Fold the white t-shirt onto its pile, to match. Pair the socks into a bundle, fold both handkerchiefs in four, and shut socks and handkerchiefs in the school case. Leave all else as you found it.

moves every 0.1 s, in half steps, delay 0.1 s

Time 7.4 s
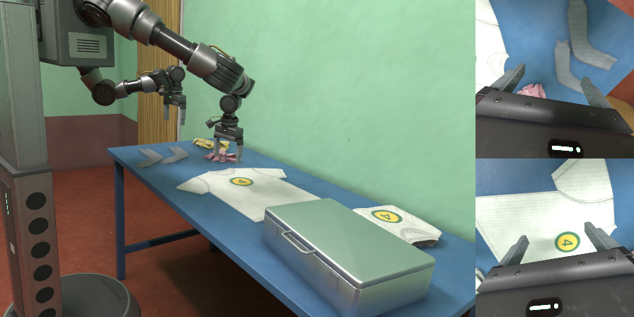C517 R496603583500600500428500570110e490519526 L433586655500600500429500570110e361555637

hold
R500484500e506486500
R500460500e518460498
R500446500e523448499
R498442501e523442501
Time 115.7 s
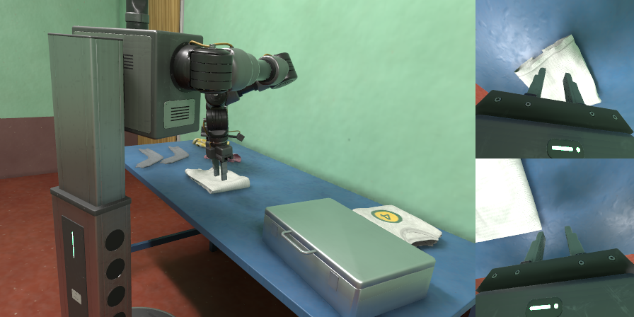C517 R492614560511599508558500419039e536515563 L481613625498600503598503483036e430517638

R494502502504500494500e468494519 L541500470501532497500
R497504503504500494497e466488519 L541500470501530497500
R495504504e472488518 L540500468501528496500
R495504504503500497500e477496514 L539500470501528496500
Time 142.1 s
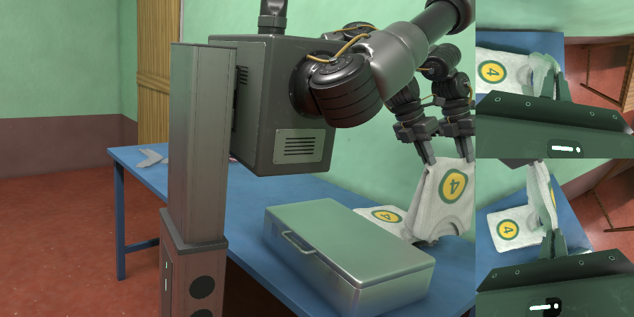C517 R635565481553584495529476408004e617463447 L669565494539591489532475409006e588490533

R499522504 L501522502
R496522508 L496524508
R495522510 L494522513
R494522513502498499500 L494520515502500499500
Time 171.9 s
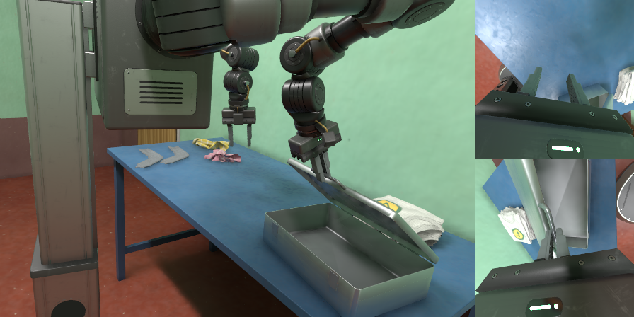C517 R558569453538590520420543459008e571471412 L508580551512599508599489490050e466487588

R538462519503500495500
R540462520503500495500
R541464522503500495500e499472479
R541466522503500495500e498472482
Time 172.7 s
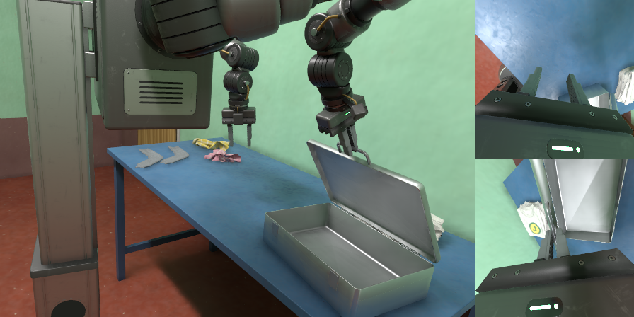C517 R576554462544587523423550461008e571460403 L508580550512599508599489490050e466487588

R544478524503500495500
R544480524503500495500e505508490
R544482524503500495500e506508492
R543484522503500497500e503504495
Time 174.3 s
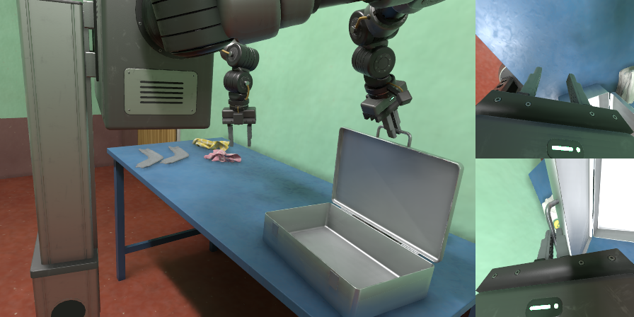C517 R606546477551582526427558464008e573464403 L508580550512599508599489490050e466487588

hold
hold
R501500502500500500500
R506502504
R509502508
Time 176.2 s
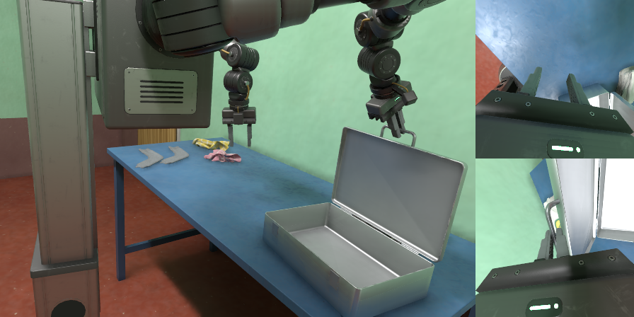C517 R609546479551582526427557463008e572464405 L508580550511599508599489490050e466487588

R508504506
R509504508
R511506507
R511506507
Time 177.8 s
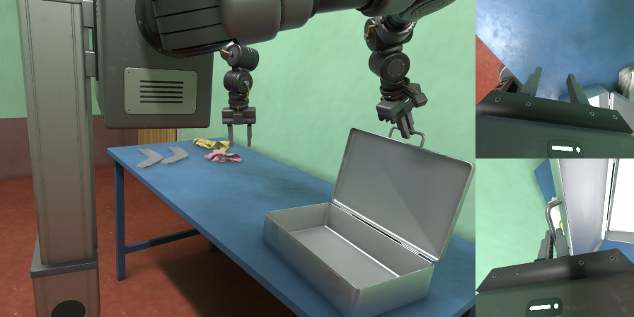C517 R618547483552581526427558463008e572468409 L508580550512599508599489490050e466487588

hold
hold
hold
R499506503
R503506503
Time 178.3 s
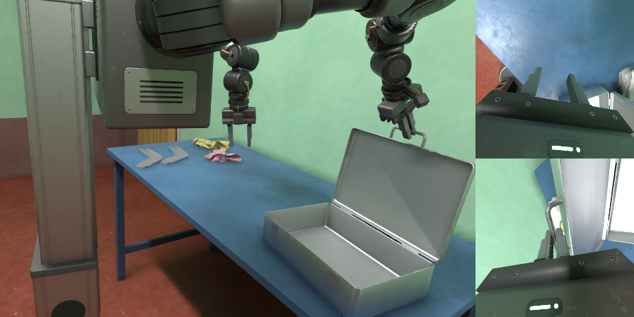C517 R619547484552582526427558463008e572468410 L508580550512599508599489490050e466487588

R506508506
R509508508
R509508508
R508508506
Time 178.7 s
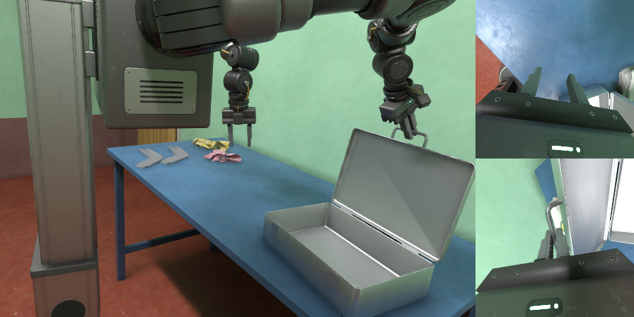C517 R621548485552582526427558463008e571469411 L508580550512599508599489490050e466487588

R508506506
R508506506
R509506508
R509506508501498502500
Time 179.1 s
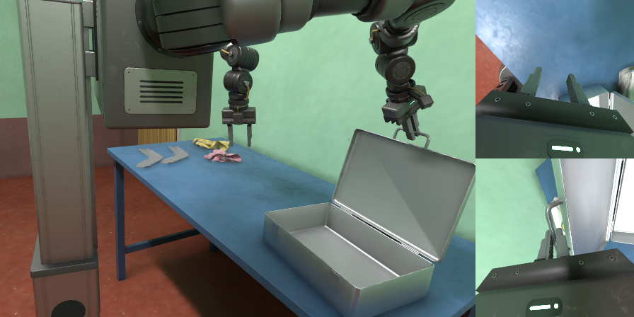C517 R622548486551582526427558463008e571470412 L508580550512599508599489490050e466487588

R511506507
R511508507
R511508507
R511508507
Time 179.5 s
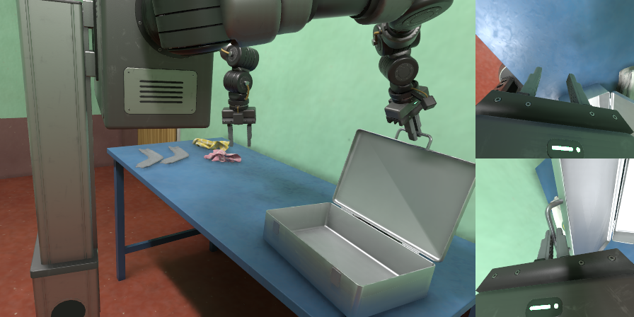C517 R624549487551582526427557463008e571471413 L508580550512599508599489490050e466487588

R510508505
R508508506
R511510507
R511510507
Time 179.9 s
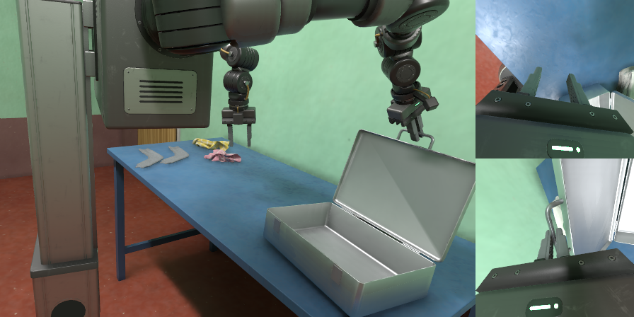C517 R626549488551582526427557463008e571473415 L508580550512599508599489490050e466487588

R510510505
R508510506
R508510506
hold
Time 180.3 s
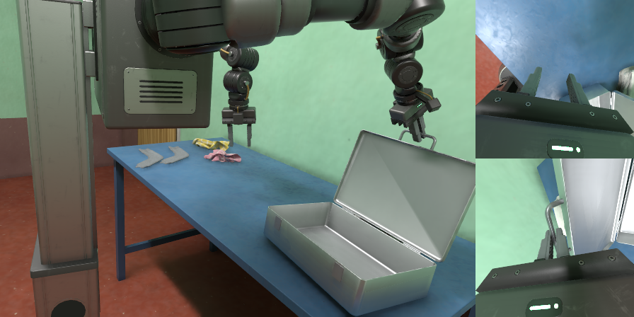C517 R629550489551582527427557463008e570474417 L508580550512599508599489490050e466487588

hold
hold
R496506499
R492506496497500499500
R490504495
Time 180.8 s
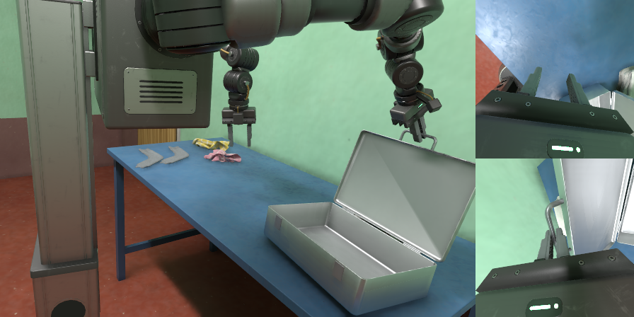C517 R629550489551582527427558463008e570474417 L508580550512599508599489490050e466487588

R487504494
R485502492e501486496
R485502492e500486494
R485502492
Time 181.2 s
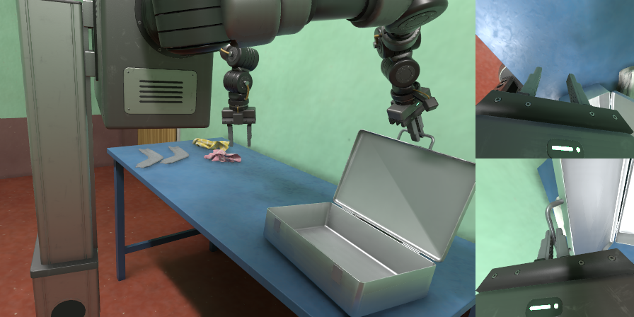C517 R626549488552582526427558463008e570472415 L508580550512599508599489490050e466487588

R485500494
R487502494
R487502494
R490502495
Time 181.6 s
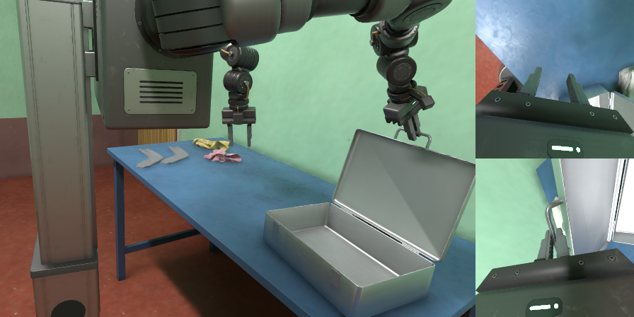C517 R623548486552582526427558463008e571470413 L508580550512599508599489490050e466487588

R492502496
R495502497
hold
hold
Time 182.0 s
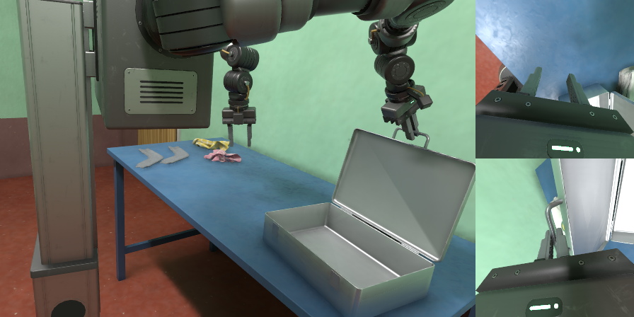C517 R622548486552582526427558463008e571469412 L508580551511599508599489490050e466487588

R497504499498498501503
hold
R497504499498500501514
hold
hold
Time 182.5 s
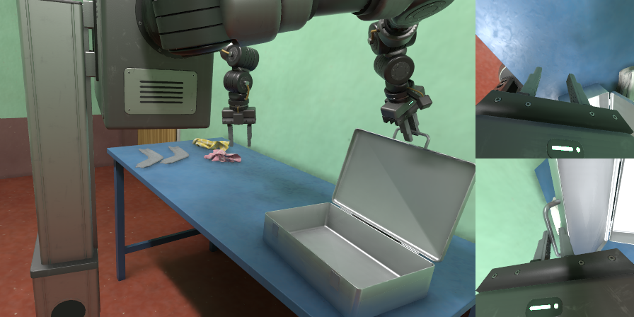C517 R621548485551582525427557462022e571469412 L508580551511599508599489490050e466487588

hold
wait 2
R502498499
hold
hold
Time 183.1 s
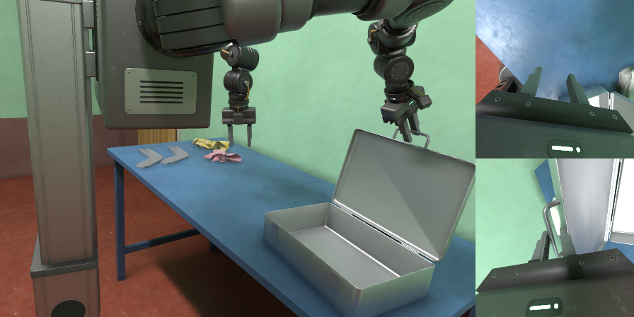C517 R621548485551582525427557462022e571469412 L508580551512599508599489490050e466487588

R499500498
hold
hold
R499488498
R497476499
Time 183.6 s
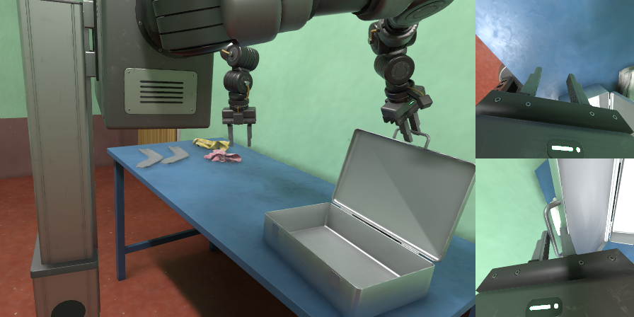C517 R621548485551582525427557462022e571469412 L508580551511599508599489490050e466487588

R495470497502500499500
R491472497502500499504
R490474495
R487478494
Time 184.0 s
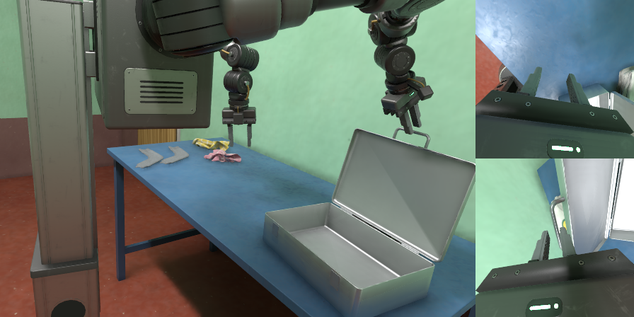C517 R620541485552582526428558463026e571465410 L508580551511599508599489490050e466487588

R487482492
R485484492
R483488493
R480492492
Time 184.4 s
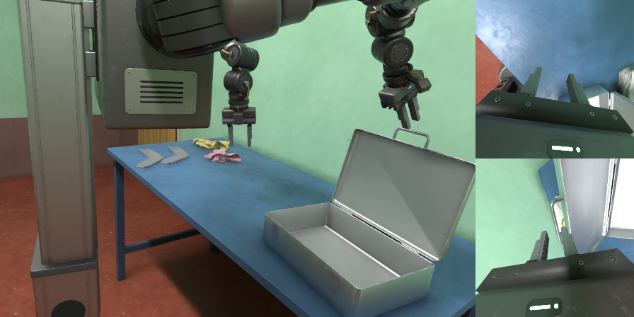C517 R617538483552581526428558463026e571463408 L508580551511599508599489490050e466487588

R477498487499498503500
R472500484497496505505
R462500481494492506500
R453500478492488509500e498478482
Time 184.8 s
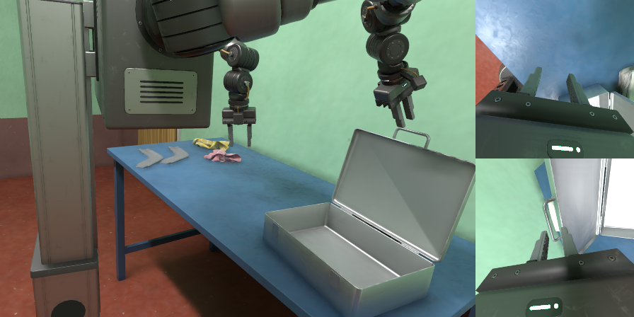C517 R612538480549583526427556460028e571461405 L508580551511599508599489490050e466487588

R445500474491484511500
R442500471487482513503
R442500471487480511500
R443500473487478511500
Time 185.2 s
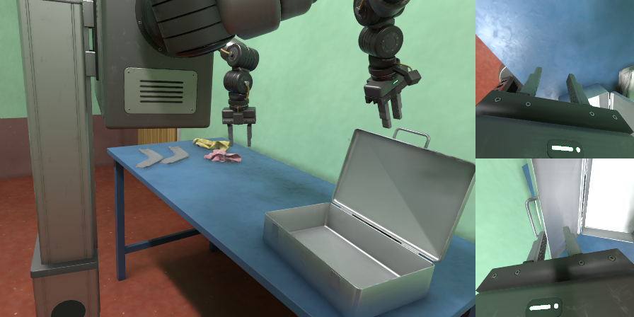C517 R598538474539589525430546446034e571456399 L508580551511599508599489490050e466487588

R445500474487480511500
R448500477486480509500
R453504478487482506500
R456506481489482506503
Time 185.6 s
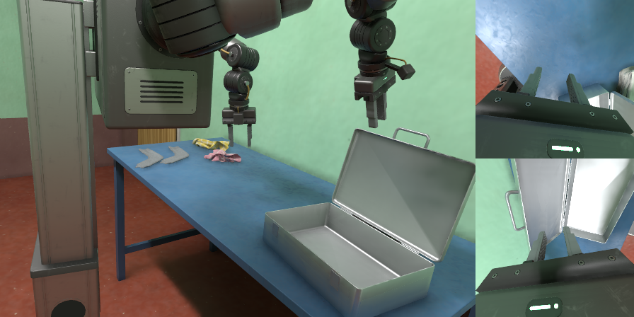C517 R589538469531593522435537433034e570454397 L508580551511599508599489490050e466487588

R458508482489482506500e494488502
R460510482489480506504
R459514484489480504500
R459520484489480504500
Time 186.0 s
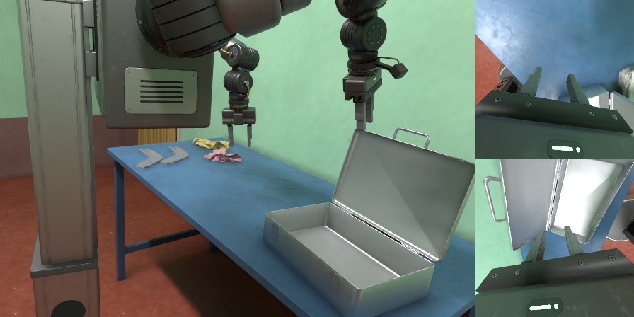C517 R580540465525595518444529422038e570452397 L508580551511599508599489490050e466487588

R459524484489480506500
R461526483489478506500
R463528483491478503500
R463530485491478503504
